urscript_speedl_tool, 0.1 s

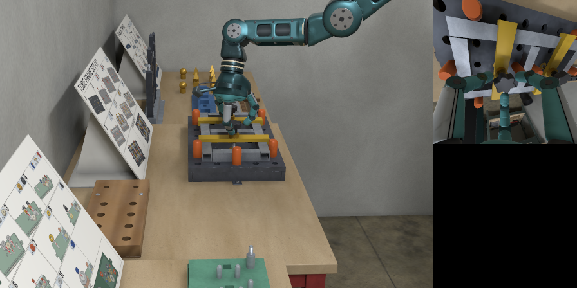R 56 523 1450, 10 95 28, 31 -30 90, 46, tips 0 -33 152, 26 15 152, -27 16 152. Base. Camera 599, 0 37 93, 100 -1 0

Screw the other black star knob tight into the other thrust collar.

speedl(in_tool([0.004, -0.001, 0.004, -0.01, 0.64, -2.05]), a=5)
rq_move(174)
set_thumb([0.000, 0.000, 0.000])
set_index([0.000, 0.000, 0.000])
set_middle([0.000, 0.000, 0.000])
set_base([0.000, 0.000, 0.00])
